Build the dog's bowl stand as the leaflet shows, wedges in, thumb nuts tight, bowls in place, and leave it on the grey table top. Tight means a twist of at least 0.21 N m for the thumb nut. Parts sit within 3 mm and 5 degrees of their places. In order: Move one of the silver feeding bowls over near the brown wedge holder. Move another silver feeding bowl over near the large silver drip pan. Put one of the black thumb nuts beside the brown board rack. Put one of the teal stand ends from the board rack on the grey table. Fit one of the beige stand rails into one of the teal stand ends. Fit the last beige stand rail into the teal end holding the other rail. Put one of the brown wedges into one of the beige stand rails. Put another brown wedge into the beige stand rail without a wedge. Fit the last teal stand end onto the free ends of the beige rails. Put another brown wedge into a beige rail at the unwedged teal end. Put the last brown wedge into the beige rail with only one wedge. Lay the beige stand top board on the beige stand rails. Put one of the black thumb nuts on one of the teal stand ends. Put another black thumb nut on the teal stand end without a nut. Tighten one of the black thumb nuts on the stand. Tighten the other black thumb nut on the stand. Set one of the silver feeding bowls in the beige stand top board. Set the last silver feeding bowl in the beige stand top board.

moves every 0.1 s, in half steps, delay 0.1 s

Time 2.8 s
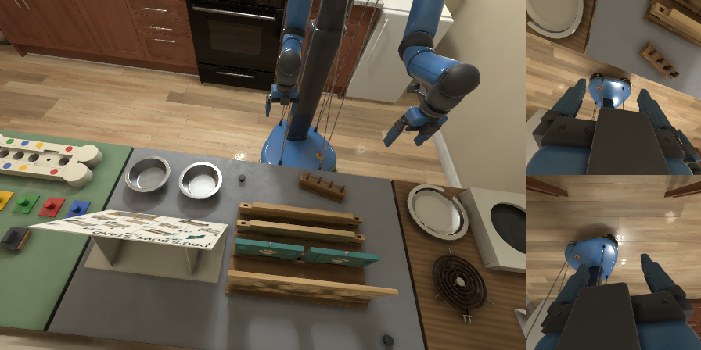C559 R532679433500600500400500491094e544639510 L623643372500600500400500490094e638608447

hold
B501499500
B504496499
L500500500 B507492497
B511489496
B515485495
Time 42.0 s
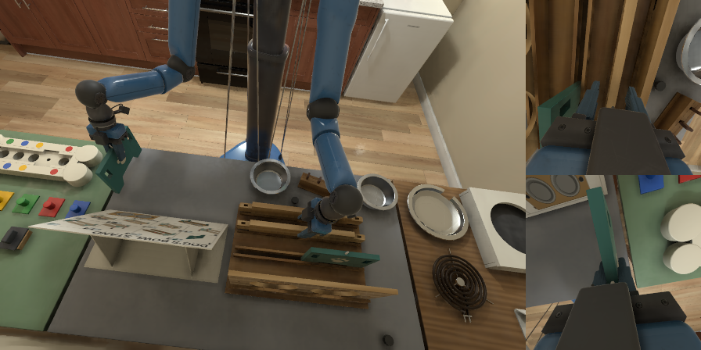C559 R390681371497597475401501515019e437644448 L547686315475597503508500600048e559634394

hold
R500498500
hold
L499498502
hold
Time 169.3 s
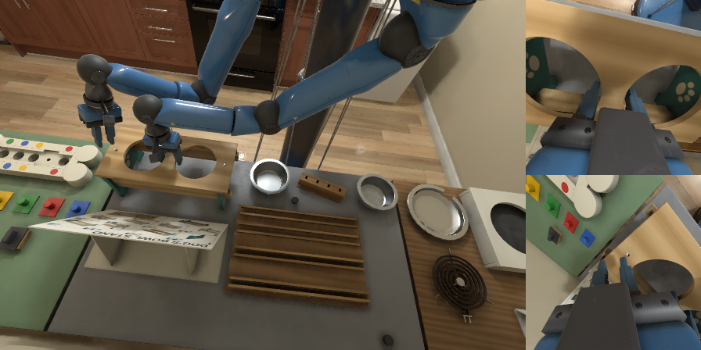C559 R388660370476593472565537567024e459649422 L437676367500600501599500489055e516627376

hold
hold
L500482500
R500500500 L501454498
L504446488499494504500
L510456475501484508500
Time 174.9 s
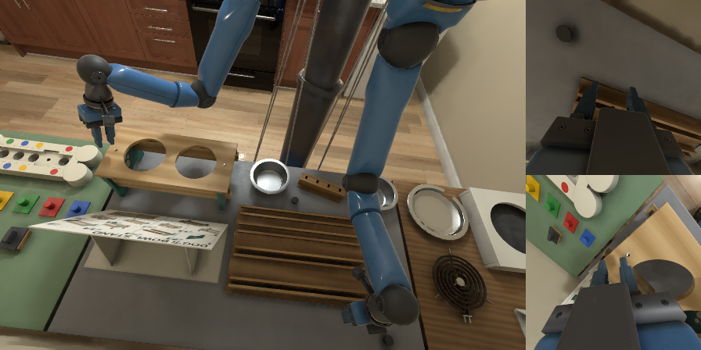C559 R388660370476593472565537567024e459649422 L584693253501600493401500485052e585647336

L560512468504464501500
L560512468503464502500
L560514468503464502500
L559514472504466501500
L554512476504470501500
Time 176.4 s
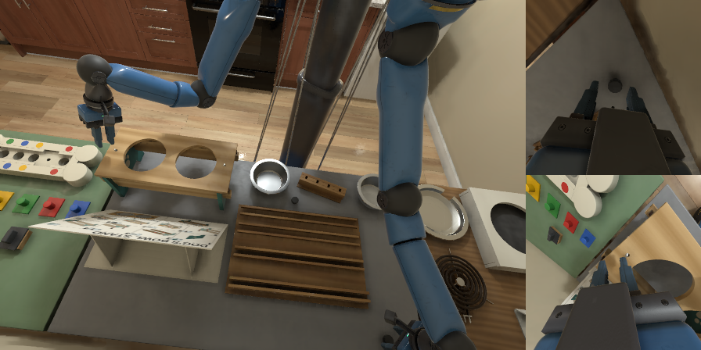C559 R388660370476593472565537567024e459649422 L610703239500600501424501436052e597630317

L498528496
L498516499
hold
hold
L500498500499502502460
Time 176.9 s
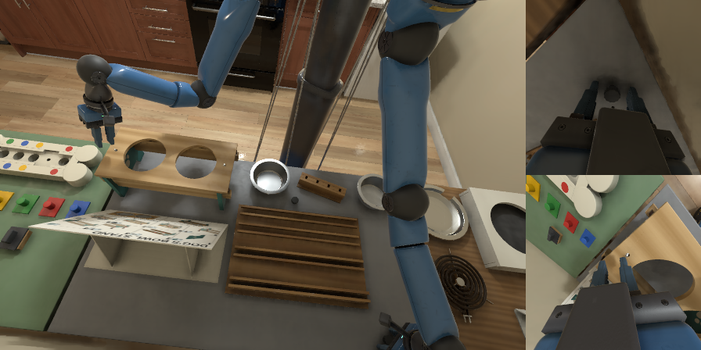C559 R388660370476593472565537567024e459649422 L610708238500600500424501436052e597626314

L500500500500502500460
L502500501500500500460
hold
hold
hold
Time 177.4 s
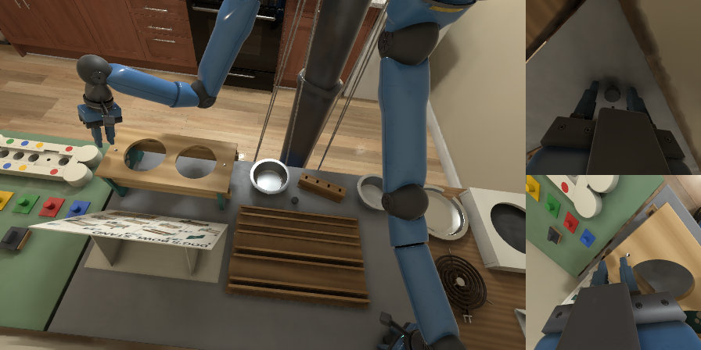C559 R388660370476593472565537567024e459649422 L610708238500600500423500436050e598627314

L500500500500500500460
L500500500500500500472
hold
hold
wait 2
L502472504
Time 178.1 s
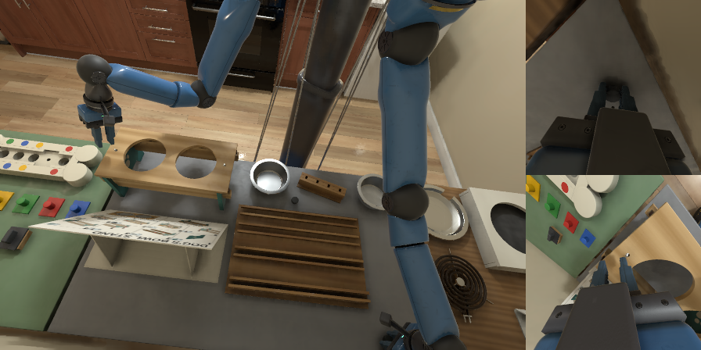C559 R388660370476593472565537567024e459649422 L610708238500600500423500436026e598627314

L504446511499498502500
L502434524494496508500
L496428538492494514500
L488418529491490521500
L480408510489486527500
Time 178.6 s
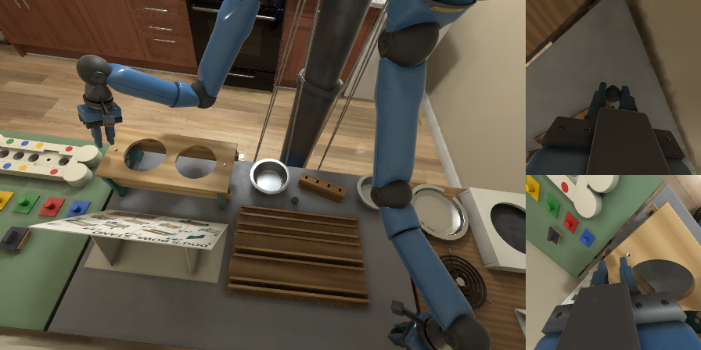C559 R388660370476593472565537567024e459649422 L609692244493600495426491433026e598637324

L478414498492486527500
L481430498494490524500
L488454499496494515500
L494482501
hold
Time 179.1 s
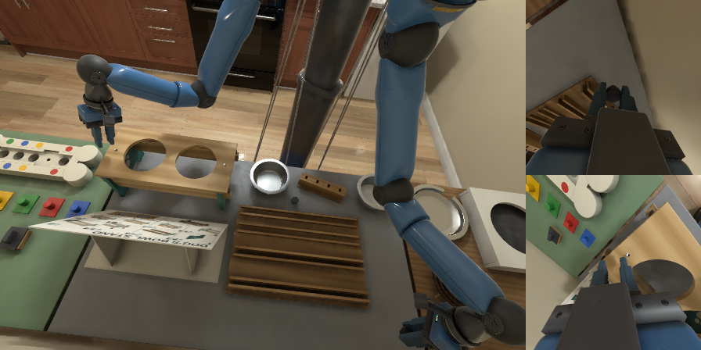C559 R388660370476593472565537567024e459649422 L605674244475596487436473428026e601639327

hold
hold
B494501505
B481502517
B465503530
L511494509 B455504538
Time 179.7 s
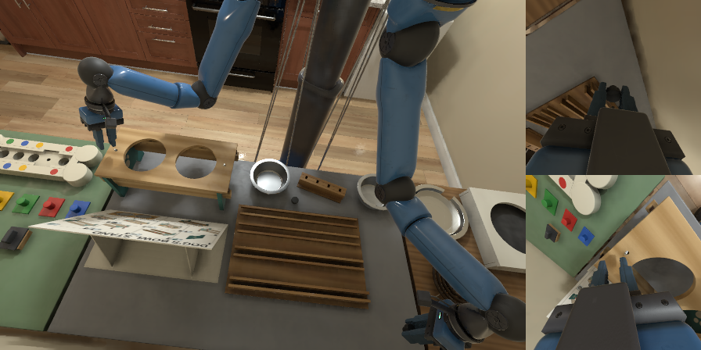C559 R391661368477593472563536568024e462649422 L610675247476596487437474426026e605639330

B451504540
B456504536
B468503527
B486501514
hold
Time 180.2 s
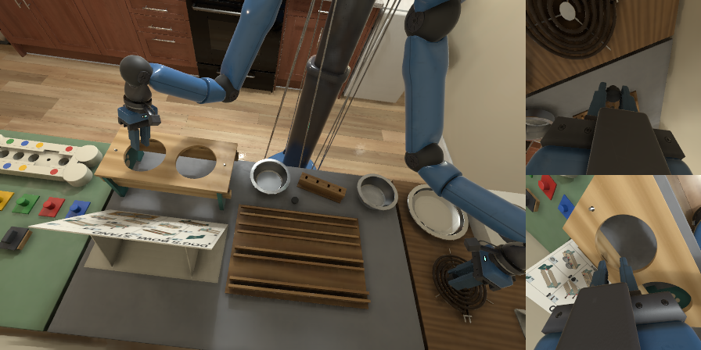C559 R418658369480593468553538576024e478649429 L651673278476595482448472419026e633639357

hold
hold
hold
hold
hold
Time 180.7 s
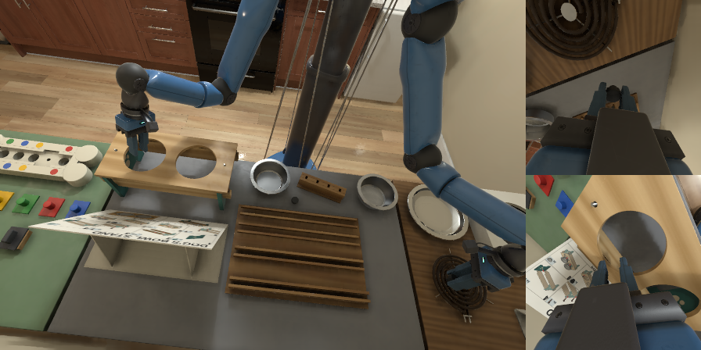C559 R416661365481593469553536577024e478649428 L650674276478596483448474418026e633639357

hold
hold
hold
R522500492500490503528
R550494488499478507500
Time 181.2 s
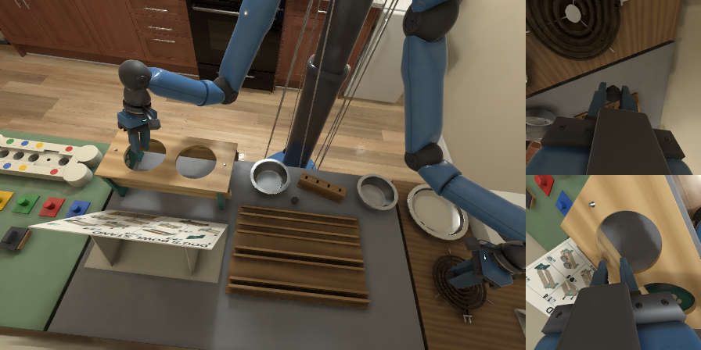C559 R416660366481593469553537576024e478649429 L650674277478596483448474419026e633639358

R566492483501470508500
R573494478501466508500
R574498473500466510500
R574498473501466511500
R575498475503466510500
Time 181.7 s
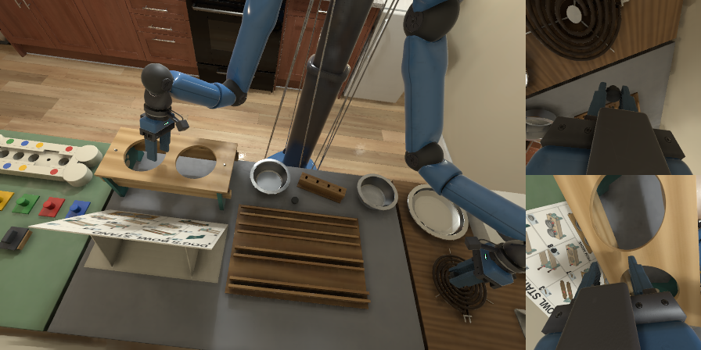C559 R434659361482592464527540588052e487653430 L651674277478596483448473419026e633639358

R577500476501466508500
R576500478501464508500
R576502480501464508500
R576502480501466508500
R576502480501466508500
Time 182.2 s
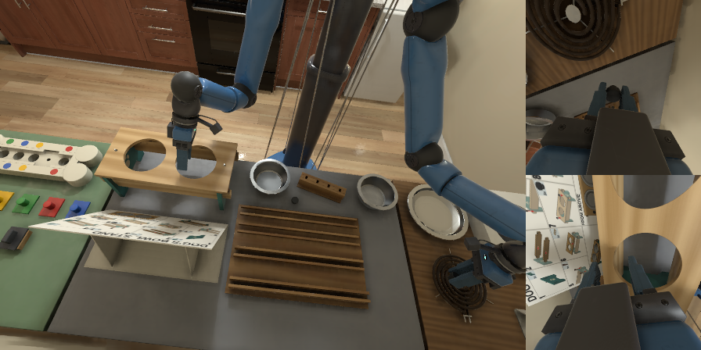C559 R455659354486591460493539592052e496655431 L651674277478596483448473419026e633639358

R574502479501464508500
R575504482502464507500
R572504485504466508500
R569504485504466508500
R569506485504466508500
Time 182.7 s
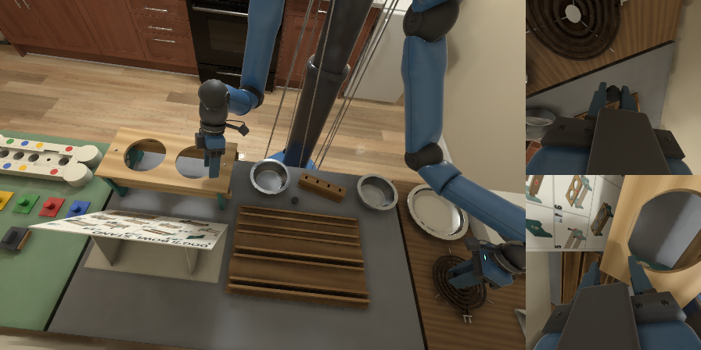C559 R476660349492591459459535585052e502656432 L651674277478596483448473419026e633639358

R569510485504466508500
R569512485505464506500
R570512488505464506500
R569516490506466505500
R567522489508466506500
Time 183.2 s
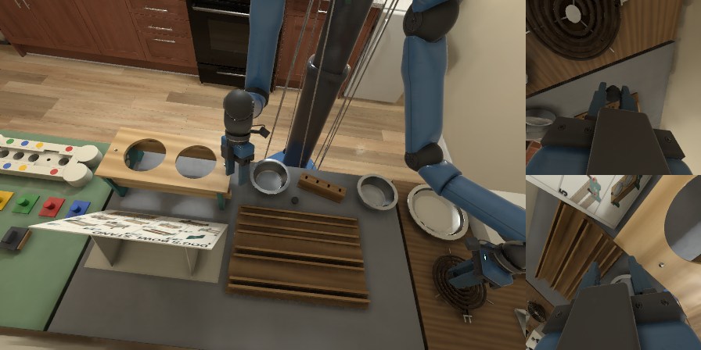C559 R493663345498592461434528569052e507656431 L651674277478596483448473419026e633639358

R566524490508466506500
R563526493509466507500
R559530495511466506500
R556532496511466506500
R557530498511466506500
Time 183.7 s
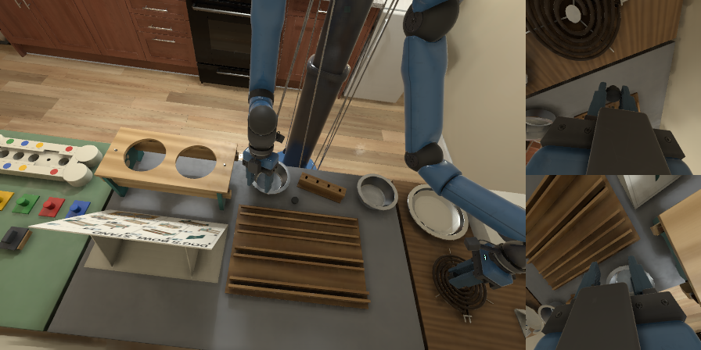C559 R513670342504595470411517543052e512656428 L651674277478596483448473419026e633639358

R557530501509466505500
R558532504509466505500
R555536507509468507500
R555538507511468509500
R555538507511466506500
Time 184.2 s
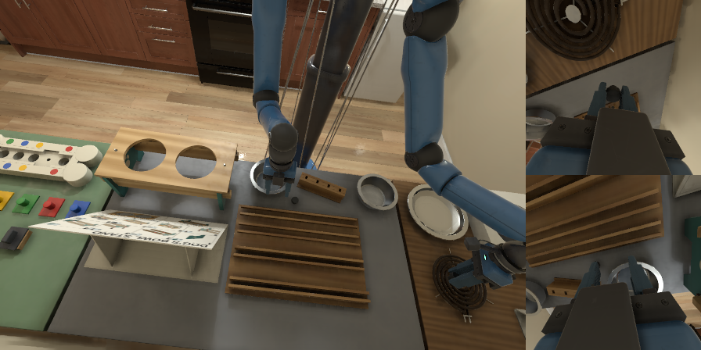C559 R529680342505598481401508514052e516655426 L651674277478596483448473419026e633639358

R549540508511466506500
R547544508512468507500
R543546513512468507500
R539544518511468506500
R532538517509474505500
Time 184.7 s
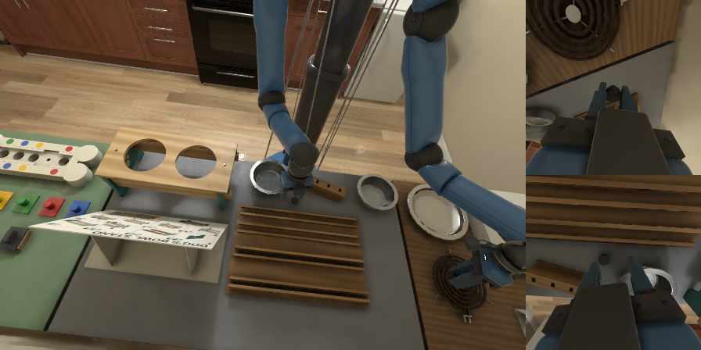C559 R543692345502600494402501482052e521653423 L651674277478596483448473419026e633639358

R523528516508480503500
R511514509
R503504502
R499500502500500500500
R499500502
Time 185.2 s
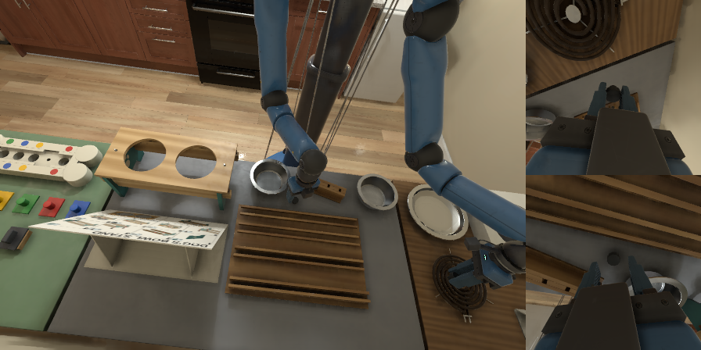C559 R548698348500600500405500467052e523653423 L651674277478596483448473419026e633639358

R500502500
R499520502
R499538504
R499542504
R499534502
R500520500
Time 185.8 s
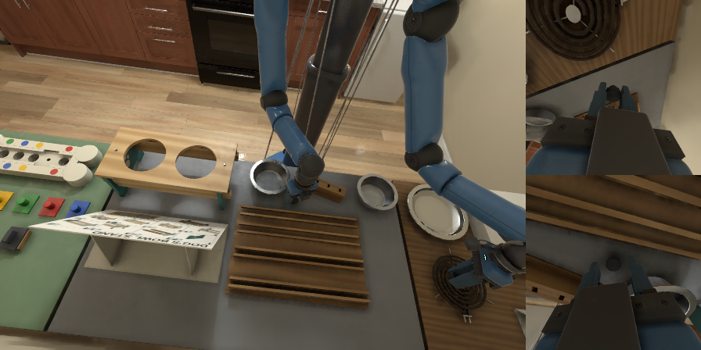C559 R548705348500600500405500467052e523654424 L651674277478596483448473419026e633639358

R500506500
hold
R500500500500500500460
R500500500500500500460
R500498500500500500460
hold
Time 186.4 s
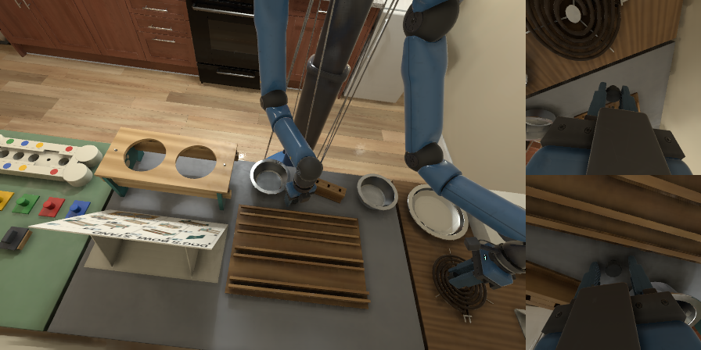C559 R548708348500600500405500467052e523654424 L651674277478596483448473419026e633639358

R500500500500500500460
R500500500500500500469
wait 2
L500498500
Re499494502 L500492500e500494500
Re499486502 L500486500e500486500
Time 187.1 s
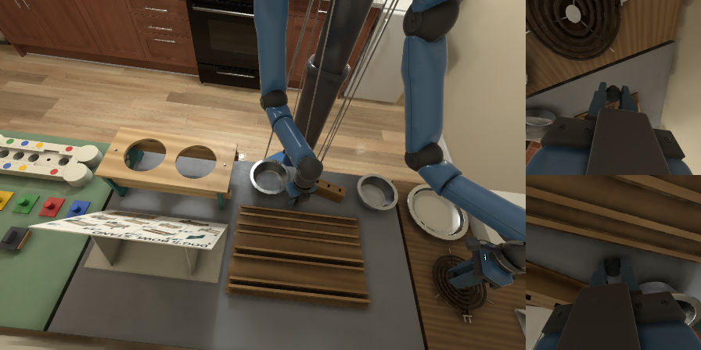C559 R548708348500600500405500467026e523654424 L651674277478596483448473419026e633639358

R499502502e499480502 L500478500e500478500
Re499474502 L499474502e500474500
Re499468502 L499468502e500468500
Re500464500 L500466500e500464500
Re500462500 L500462500e500462500
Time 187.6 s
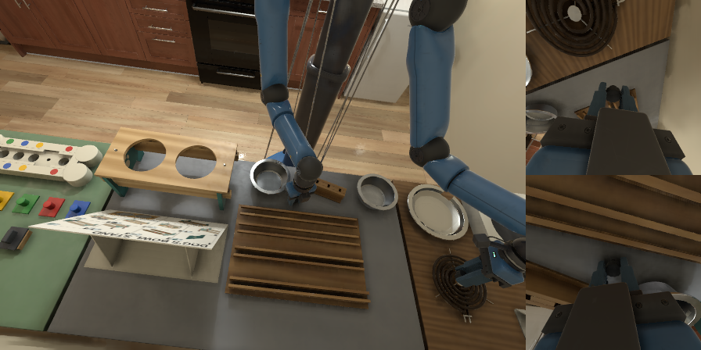C559 R548708348500600500405500467026e523647424 L651666277478596483448473419026e633632358

Re501460498 L500460500e500462500
Re501458496 L500460500e500460500
Re501458496 L500462500e500460500
Re502460494 L500464500e500462500
R500500500e502464494 L500468500e500466500
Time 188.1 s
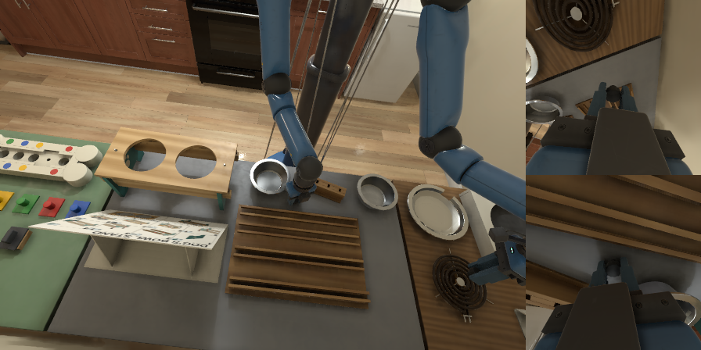C559 R548708349500600500405500467026e523636423 L651655277478596483448473419026e633621358

Re502468494 L501472498e500472500
Re501474496 L501476498e500476500
L500482500e500482500
L500490500e500490500
L498496499
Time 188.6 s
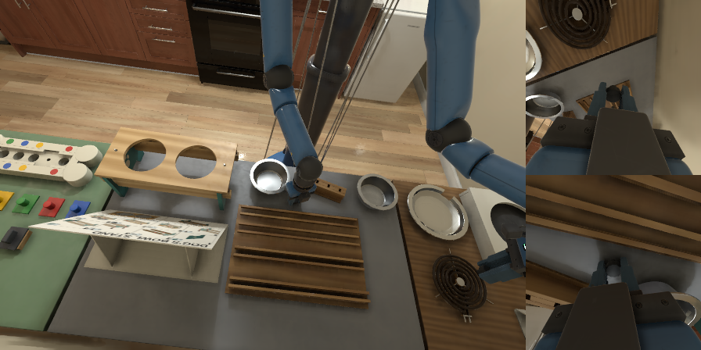C559 R548708349500600500405500467026e524628422 L651649277478596483448473419026e633614358

hold
hold
hold
R498472499 L469504511498508499500
R493444499498500499500 L433508521497516498500
R475428496498504499500 L407510535495520496500
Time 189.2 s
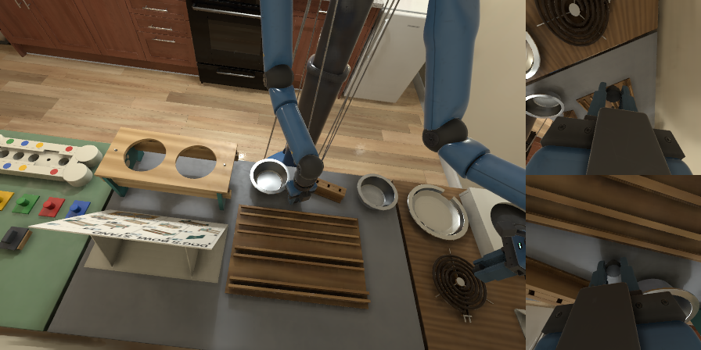C559 R548704348500600500405500467026e524628422 L646650278477596483445473421026e632615359

R456422491498506499500 L394510542495522496500
R439420491497508500500 L393510541495522496500
R426426494496510502500 L398508537495522496500
R420436496496512502500 L401508537495524496500
R416442501499512502500 L402508538497524498500
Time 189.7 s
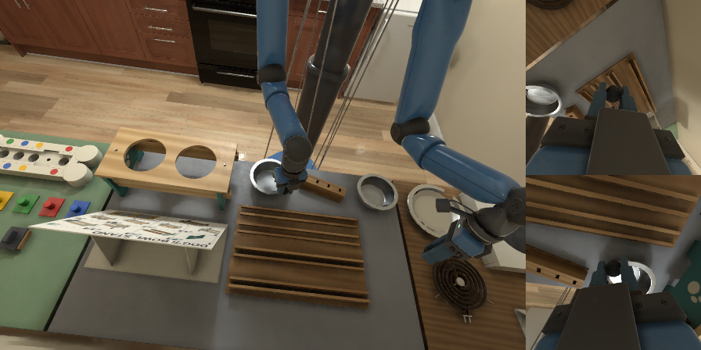C559 R532684346500600496403499474026e518630427 L618652289478596483429472436026e618625370

R410444501498512503500 L400506541497524498500
R405446502496512502500 L399506543497524498500
R404454504496512502500 L400504544497524498500
R406462503498512503500 L401500547497524498500
R405464505498512503500 L403500547498524496500
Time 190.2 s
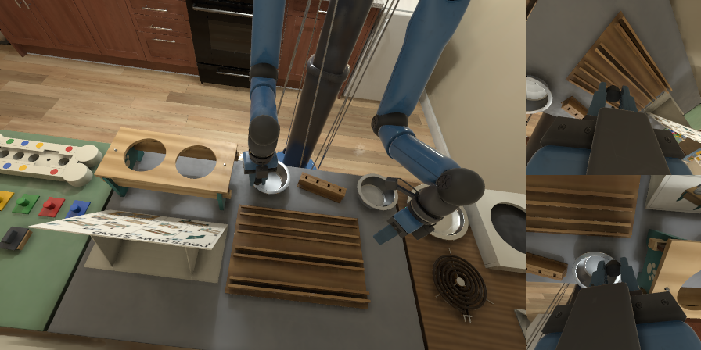C559 R507670347498600493401498486026e512631429 L590654300478596484415473455026e609630381

R403466508496512502500 L405504545498524496500
R401472510496512502500 L405502545498524496500
R397476512499512502500 L403498544498524496500
R396480513499514502500 L405500545500524497500
R397484516499514502500 L405500548500524497500
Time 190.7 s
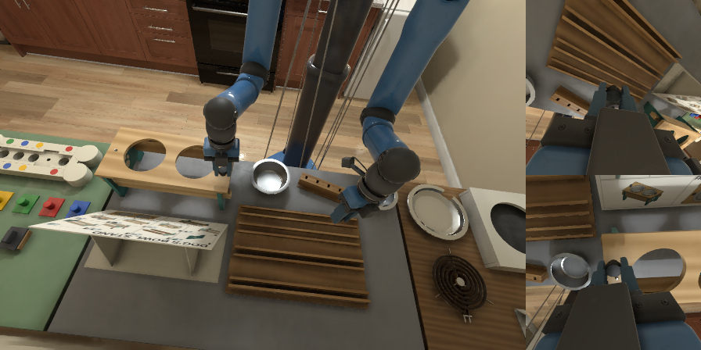C559 R480662350497600491400496497026e504630428 L563654313479597487406477476026e601632388

R397486516499512502500 L401500553498524496500
R397486516499512502500 L399498556498524496500
R397492519502512501500 L399496556500524497500
R400494521503512500500 L401494553501524496500
R400494524501512498500 L405494551499524494500
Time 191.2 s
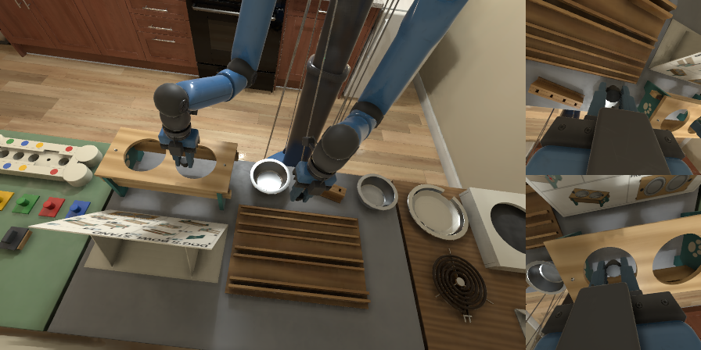C559 R451659355496600491401496509026e493628425 L536654328481598490402481499026e593631390

R400492524503514500500 L408496550499524494500
R402490525504514498500 L408496550499524494500
R404490529504512498500 L408498550501526493500
R403492531504512498500 L410500551502526491500
R398496530504512498500 L410500557502524491500
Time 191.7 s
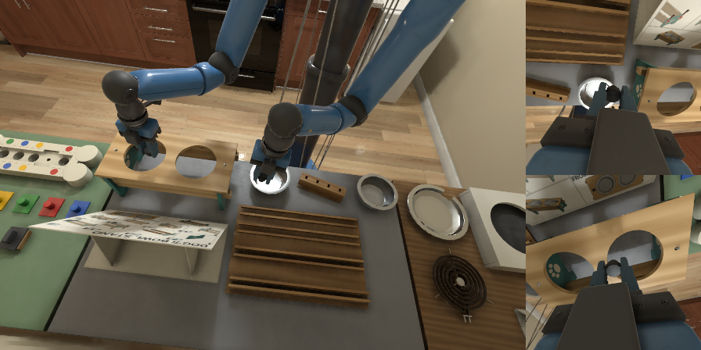C559 R424657362497600495402498521026e479621421 L510654342487599494403489522026e579627389

R400500531504512498500 L409500561502524491500
R404504532504512498500 L411504563503526490500
R412512533504512498500 L418514560504526488500
R420518532504510498500 L429526556504522488500
R446526521503508500500 L455534539503514492500
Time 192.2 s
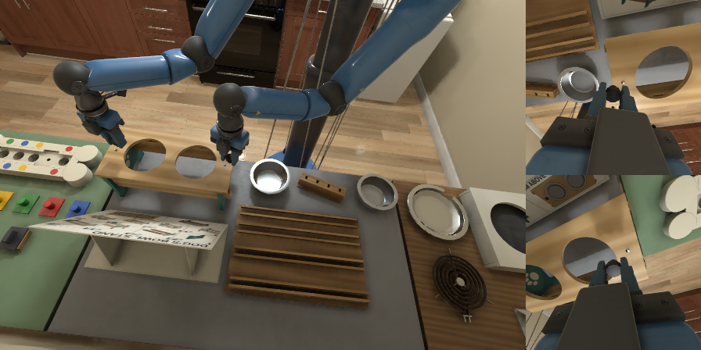C559 R397659371500600499405501532026e462610419 L486656358497600499410498545026e560618390

R473528509 L480534520501508498500
R493516502 L495522506
L504506501500500500500
R503498500
hold
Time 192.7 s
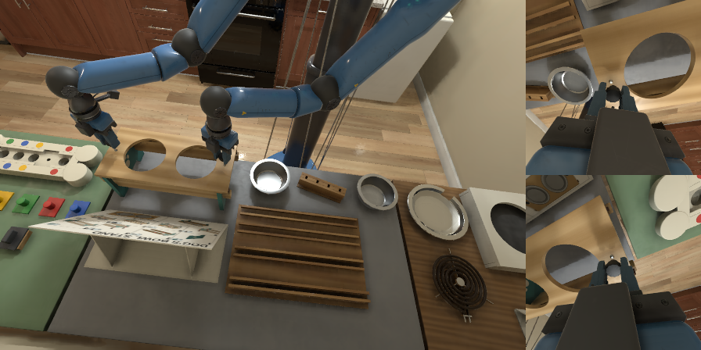C559 R391663373500600500406500535026e457606419 L481662363500600500413500549026e555615391

hold
hold
L499500502
R500500500
hold
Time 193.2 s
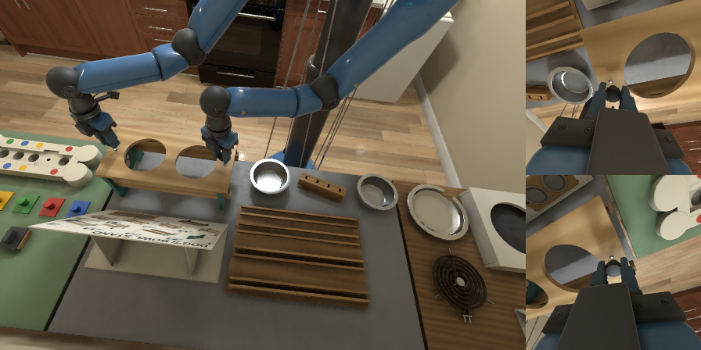C559 R391664373500600500406500535026e457606419 L481662363500600500413500549026e555615391

hold
hold
hold
R501512496 L504512498
R501524493 L508524496
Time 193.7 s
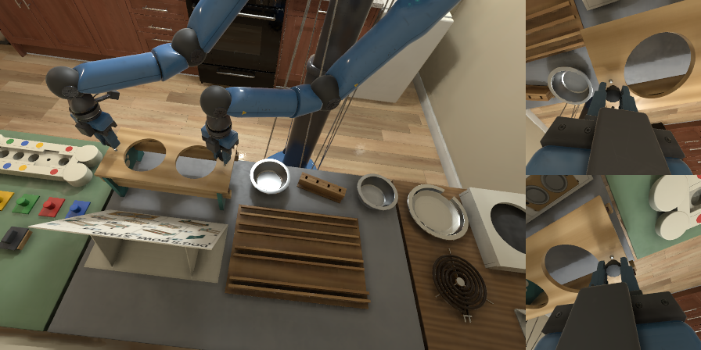C559 R391664373500600500406500535026e456606419 L481662363500600499413500549026e555615391

R499522494 L509524495
R500514497 L508518496
L504514498
R503502500500504500500 L501510498500504500500
R501502498500520500500 L500506497500520500500
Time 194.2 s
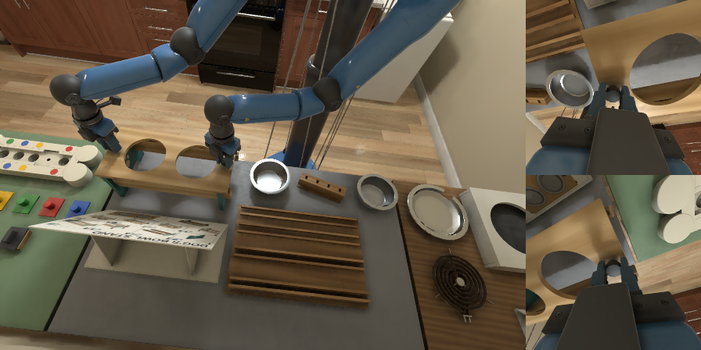C559 R391668372500600500406500535026e456604418 L483668362500600500413500550026e557616391

R501502496500538500500 L501506496500538500500
R501502496500546500500 L501506498500546500500
R501504498500546500500 L503506500500548500500
R502504501500546500500 L503508502501548498500
R500504503500546500500 L502508504500546497500
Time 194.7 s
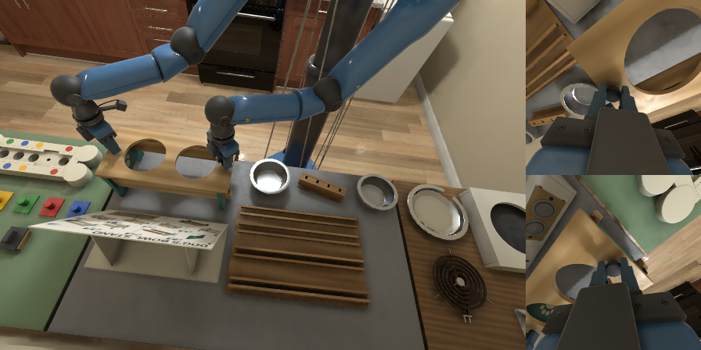C559 R391668371500600500426500567026e456604418 L483668361499600500437500578026e557616391

R498504503500546500500 L499508504500548497500
R496504502501548498500 L499510504501548498500
R497506500501548498500 L498510503500548500500
R496506499500546500500 L499510502500548500500
R497506498500546500500 L499510502501548498500
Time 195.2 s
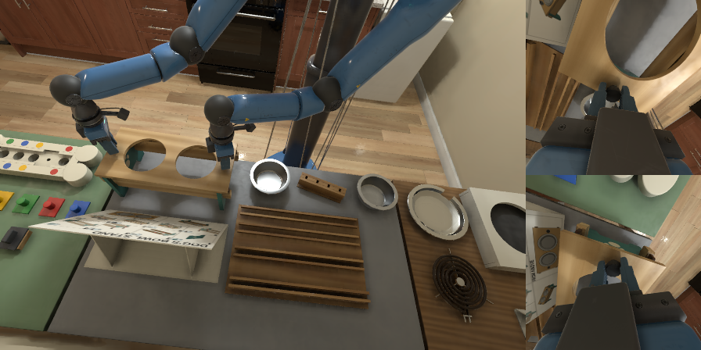C559 R391668372500600500462500593026e455604417 L482668362499600499477501597026e557616391

R500506497500548500500 L500510500501548498500
R500506497500548500500 L502510501501548498500
R500506500498550499500 L503512502501552498500
R500506500498568499500 L503512502500570497500
R500506500500588500500 L503512502500590497500
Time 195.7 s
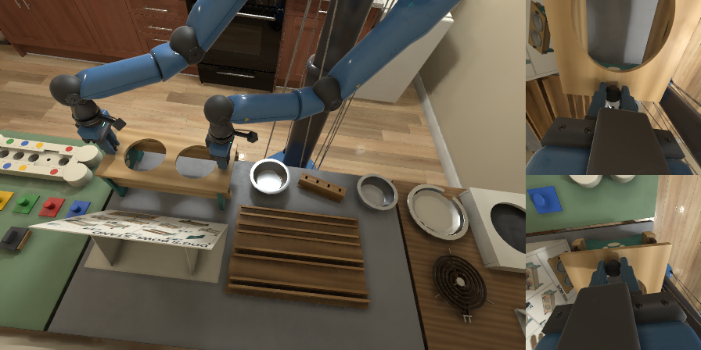C559 R391668372500600500510500600026e455604418 L482668362499600500525500597026e557616391

R500506500500596500500 L503512502501600498500
R500506500500596500500 L503512502501604498500
R500506500501598498500 L503512502500604497500
R498506499501598498500 L506512502500602497500
R498506499500598500500 L504512501501602498500
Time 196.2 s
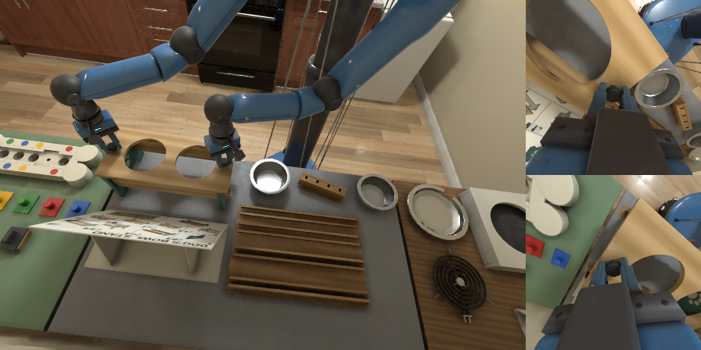C559 R391668372500600500585500553026e456604418 L483668362500600499593501536026e557616391

R498506499500598500500 L504512501501602498500
R500506500500598500500 L504512501500602497500
R500506500500598500500 L504512501500602497500
R498506499500598500500 L503512500501602498500
R497500498500590500500 L504512501501596498500
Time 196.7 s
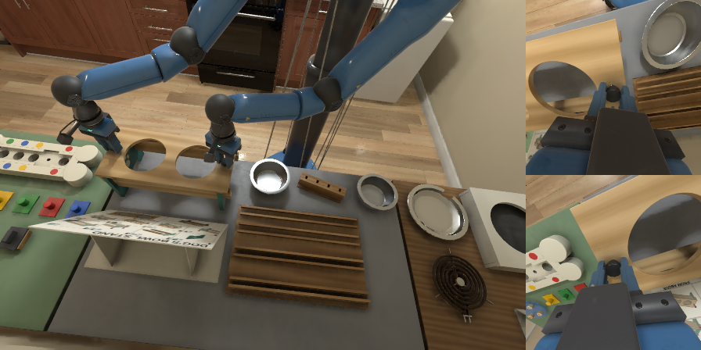C559 R391669372500600500596500472026e456604418 L483668362500600499588500452026e557616392

R498500499500556500500 L504512501500560497500
L504512501500522497500
hold
hold
L503498502
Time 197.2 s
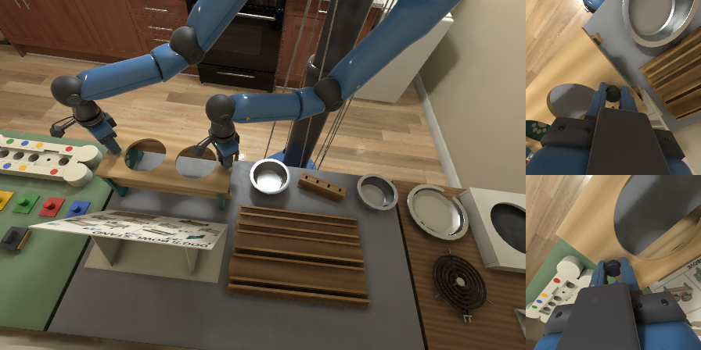C559 R391669372500600500575500434026e456604418 L483668362499600499558500418026e558617392

L503484502
L500472500
L498470499500492500500
L501482498500454500500
L501496498500414500500
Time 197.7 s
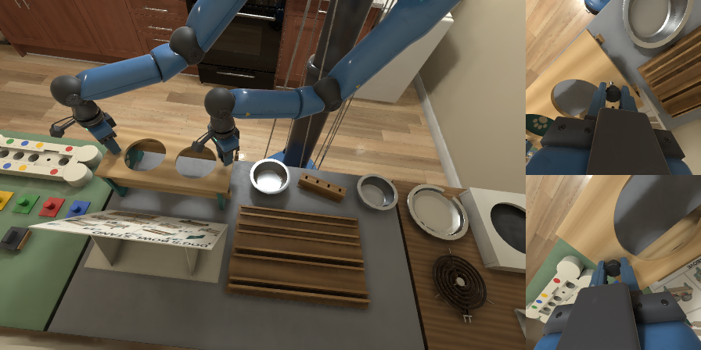C559 R391669372501600500575500434026e456604418 L483663362500600499563499423026e557616392

L501502498500396500500
L500500500500392500500
L500500500500392500500
L500500500500392500500
L500500500500392500500
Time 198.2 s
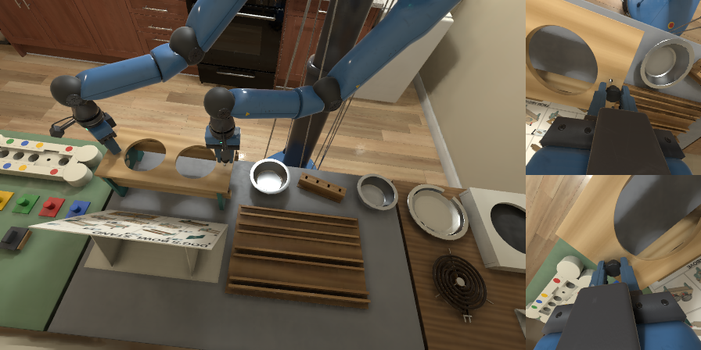C559 R391669372501600500575500434026e456604418 L484663362501600500599499511026e557616391

L497500500500392500500
L497500500500390500500
L500500500499392502500
L500500500499392502500
L500498500502398501500
